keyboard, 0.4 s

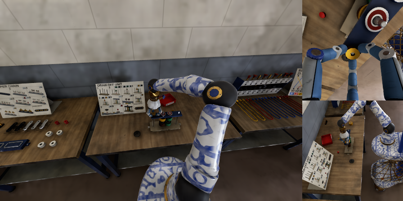R 19 579 480, 0 100 0, 17 -1 -99, 26, tips 0 -21 145, 19 10 146, -18 11 145. Base. Camera 1620, 0 68 73, 100 0 0

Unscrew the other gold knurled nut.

> e35 z5 thumb 0 -3 -1 index 3 2 -1 middle -3 1 0
